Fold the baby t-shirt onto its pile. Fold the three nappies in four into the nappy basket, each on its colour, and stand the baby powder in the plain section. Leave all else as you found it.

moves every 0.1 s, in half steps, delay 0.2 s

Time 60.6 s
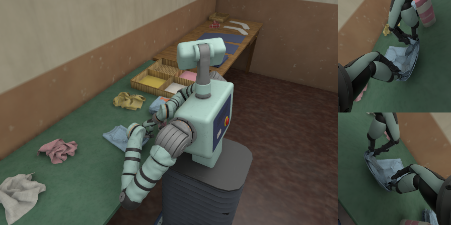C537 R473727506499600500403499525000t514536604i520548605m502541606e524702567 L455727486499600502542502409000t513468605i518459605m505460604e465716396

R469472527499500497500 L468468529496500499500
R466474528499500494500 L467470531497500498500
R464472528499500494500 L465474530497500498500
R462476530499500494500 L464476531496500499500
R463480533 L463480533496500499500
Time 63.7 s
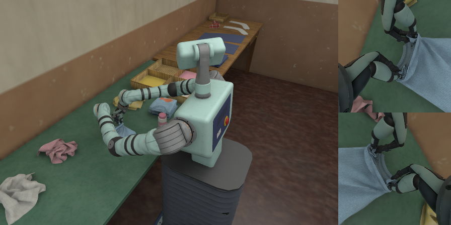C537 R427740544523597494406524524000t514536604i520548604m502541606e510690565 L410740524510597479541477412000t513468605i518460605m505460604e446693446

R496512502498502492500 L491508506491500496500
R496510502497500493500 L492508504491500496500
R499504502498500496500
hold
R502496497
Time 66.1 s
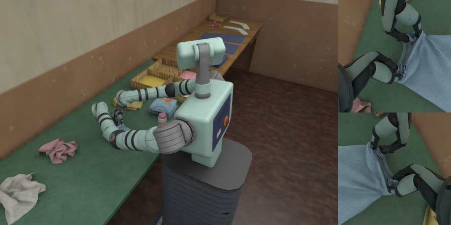C537 R426743545530595491408531524012t513528604i518553605m503552605e507689562 L408743525513595473540470414010t513472604i518449605m504449605e447689453

Rt500503500i500499500 Li500501500m500501500
Rt501507499i500495499m500497500 Li500501500
R499496502502500501500t501511497i500492498m500496499 L499498502503500502500
R493496507503500507500t501508497i500494498 L492498509507500505500
R485496514503500514500t500504499i500497499 L484498513513500506500
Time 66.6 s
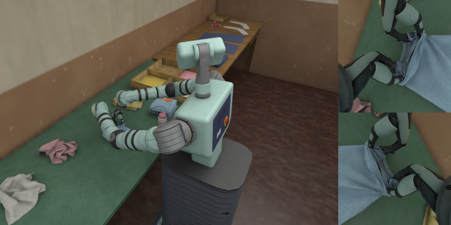C537 R426743545530595491408531524014t513527604i517553605m503555605e507689562 L408743525513595473540470414017t513476605i518446605m504446605e447689452

R478494521506500519500t500499500i501501500 L478496519518500510500
R477490523507500522500t499497501m500501501 L479490517522500510500
R481484521506500523500t499497501i500502501 L482482512524500511500
R492472512505500521500t500497501 L491472503519500511500
R503460499504500515500 L501462496514500507500
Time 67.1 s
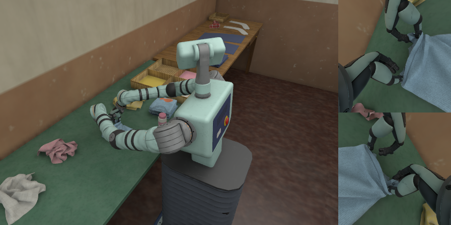C537 R420742550515599495404516525008t513531603i518550604m503553605e508690563 L402742531506599487542486410017t513476605i518446605m504446605e447688452

R513456495504500512500 L507458490511500505500
R517456492502500511500t500496501i500503500 L509458487509500504500
R517462492503500507500 L511462483508500503500
R518472491 L515472481
R520480485500500500500 L518476481
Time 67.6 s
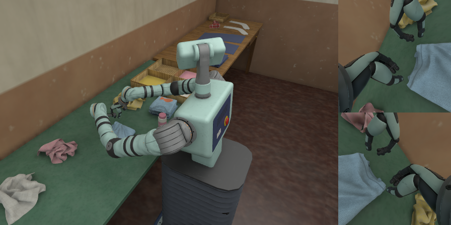C537 R421732550502600499403502525013t513528604i517552605m503554605e514690569 L402732530499600499542500409017t513476605i518446605m504446605e445693443

R524482480 L521480480
R529482476 L527482478
R529484471 L534484475
R533488467 L536486472
R535490466 L539490468
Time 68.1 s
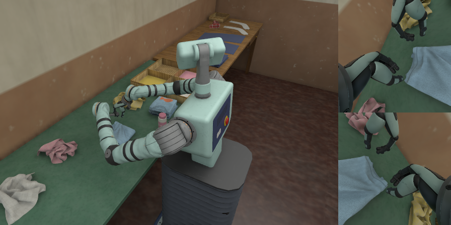C537 R428727546501600500403501525016t513526605i517554605m503554605e517690571 L408727524499600500542501409017t513476605i518446605m504446605e444696436

R532492471 L535494470
R526494476 L527496478
R516496487 L516496487
L508498496
hold
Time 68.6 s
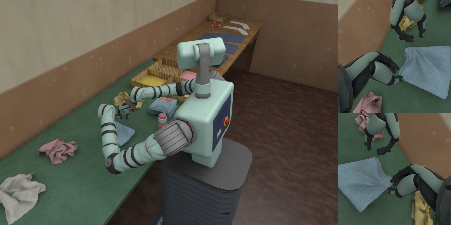C537 R435725538501600499403501525016t513526605i517554605m503554605e520693572 L416725517499600500542501409017t513476605i518446605m504446605e446701428

R501498498
L501496498
hold
R504496498t500496500i500503500m500503500 L505496496t500503500i500497500m500496500
R509498494499496504500t500491500i500508500m500509500 L514498490503496502500t500509500i500491500m500491500
R514502490502492508500t500486500i500513500m500514500 L525502485508492503500t500513500i500486500m500486500
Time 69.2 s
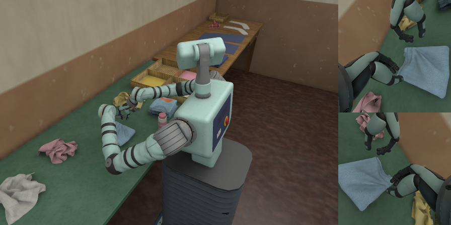C537 R436726538501600499403501525016t513526605i517554605m503554605e520693572 L417725517499600500542500409017t513476605i518446605m504446605e446701427

R522506486502488511500 L535508480509488504500i500489500m500489500
R524510483503484514500 L542514478511486505500
R525516481503484514500 L542516481513486506500
R525520481503486514500 L540518481510486507500
R524526483502490511500e531516504 L536524483508492506500
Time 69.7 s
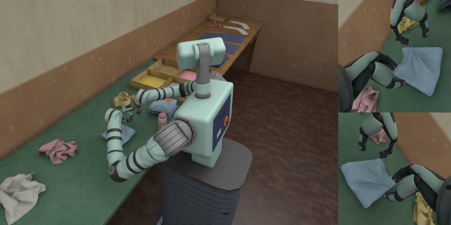C537 R439727536493600500402493517042t513512605i517567605m503567605e526696574 L424727513496600507550508414042t513488605i518433605m504433605e451708421

R525532485502496508500 L533530484508496506500
R523536484502500508500 L529536486507498505500
R521542487502500508500 L524542490507500505500
R515544493 L515544493
R509542497501500503500 L505542496503500502500
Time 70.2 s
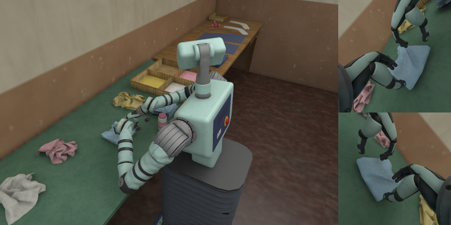C537 R445736531483599502402483509044t513511605i517567605m503568605e535702573 L433735510489598515555518419044t513489605i518433605m504432605e462716413

R503532499501500503500 L501532498
R501520498 L501520498
R501508498 L501508498
hold
L503498499
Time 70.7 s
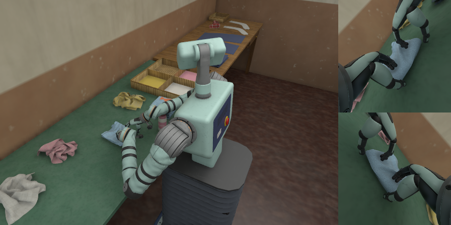C537 R447746530480598502403480509044t513511605i517567605m503568605e539706571 L434745509488598518555521419044t513489605i518433605m504432605e466719410

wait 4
R498496499 L500496500
hold
R501498498
hold
hold
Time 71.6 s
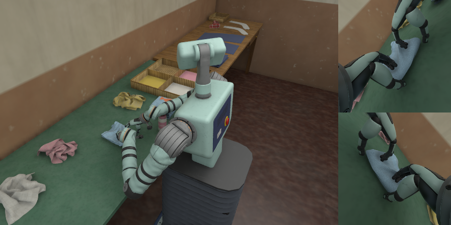C537 R447746530480598502403480509044t513511605i517567605m503568605e539707571 L434746509488598518555521419044t513489605i518433605m504432605e466719410

hold
L501498498
R500500500 L500500500
R500502500 L500502500
R501502498 L502502501
R501502498 L501502498
L501502498
R500502500 L500502500
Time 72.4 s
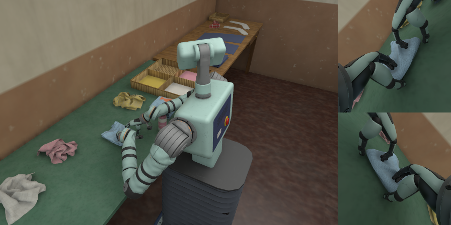C537 R447747530480598502403480509044t513511605i517567605m503568605e539707570 L434747509488598518555521419044t513489605i518433605m504432605e466719410

R500502500 L500502500
R501502498 L500502500
Rm501500500
R500502500 Lt499500500
L500502500
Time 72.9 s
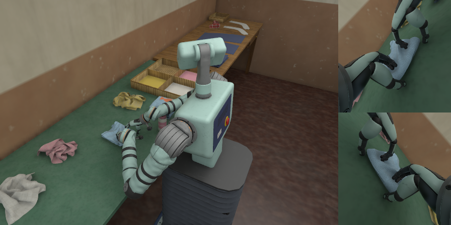C537 R447748530480598502403479509043t513511605i517567605m503568605e539707570 L434747509488598518555521419044t513489605i518433605m504432605e466719410

hold
Rm500500501
Li500499500
Li500500501
Rt500505500i500495500m500495500 Lt500495500i500505500m500505500
Rm500494500 Li500505500
Li500506500m500505500
Rt500505500i500496500m500494500 Lt500495500i500505500m500505500
Rt500504500i500496500m500494499 Lt500495500i500506500m500505500
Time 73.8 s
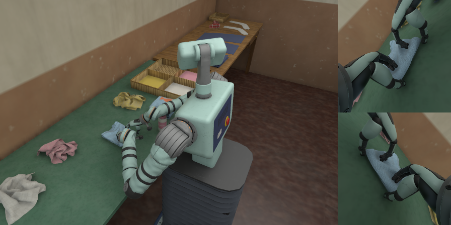C537 R446748530480598502403480509037t513514605i517564605m504564606e539707570 L434747509488598517555521419038t513487605i518436605m504436605e466719410

Rt500504500i500496500m500494499 Li500506500m500505500
Rt500504500i500496500m500494499 Lt500495500i500506500m500505500
Rt500505500i500496500 Lt500495500i500506500m500505500
Rt500505500i500495500m499495500 Lt500495500i500507500m500505500
R501502498t500505500i500495500 Lt500495500i500507500m500505500
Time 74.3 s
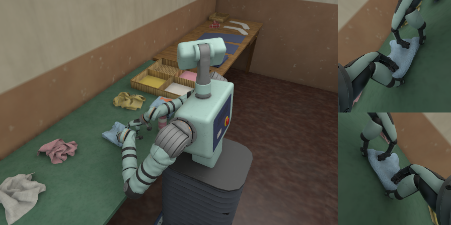C537 R446748530479598502403479509027t513519605i517559605m504559605e539707570 L434748509488598518555521419027t513482605i518443606m504442605e466719410

Rt500505500i500495500m500495500 L501500498t500495500i500508499m500506500
R503502499t500505500i500494500m500495500 L501502498t500495500i500509499m500506500
Rt500505500i500494500m500494500 Lt499494500i500509499m500506500
Rt500506500i500493500m500499500 Lt499494499m500506499
Rt499506499i500492499 Lt499493499i500503499m500507499
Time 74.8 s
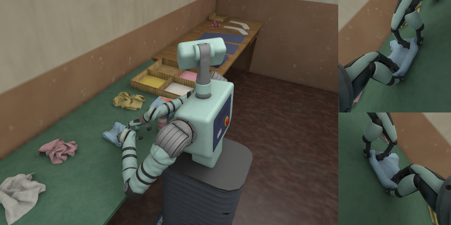C537 R446748530479598502403479509017t513525605i517555606m503556606e539707570 L434748510487598518555522419015t513476605i518450606m504448606e466719410

Rt499507499i500491499 Lt500492499m500507499
Rt499507499i500496498 Lt500497499i500504498m500502499
Ri500497499 Lt500493498i499509498m500504498
Rt500506500 Lt500489497i499512497m500506497
Rt500506500i500496499 Lt500488496i499512496
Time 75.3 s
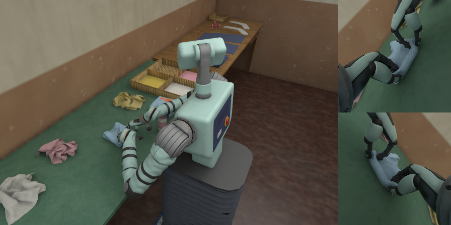C537 R446748530479598502403479509011t513531605i518552607m503556606e539707570 L434747510487598518555522419010t514474605i518452606m503450607e466719410

Rt500507500
Rt500509499 Li499511496
R502502501t500508497i500492498m500497499
Rt500513496i499488497m500494499 Lt500489497
Rt500514495i499487496m500493498
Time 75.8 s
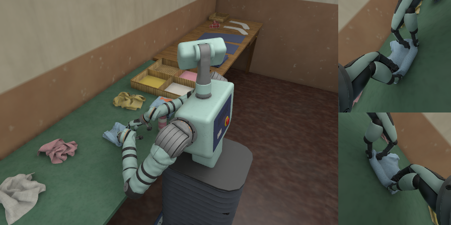C537 R446748530479598502403479509008t513534606i518553607m503556606e539707570 L434747510487598518555522419006t514472604i519454606m503453605e466719410

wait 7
L501502498
hold
hold
hold
hold
hold
hold
R502498501499500497500t501517494i499486496m500495499 L499496497498500499500t500486495i498512495m500504498
R499490502t502526489i499481493m500492497 L497490498497500498500t501477491i497518493m501507497
R497482505501500496500t503533483i498476489m501489495 L496482499497500498500t503471486i497522489m501510495
